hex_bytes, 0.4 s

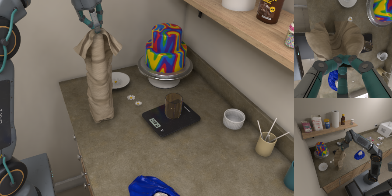R -169 395 876, 15 96 22, 99 -13 -11, 0, tips 0 -4 148, 3 5 149, -11 5 147. Camera 844, 1 62 78, 100 -1 0

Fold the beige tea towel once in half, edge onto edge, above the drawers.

8F27039ED88374E803B76800800800800800800800800800
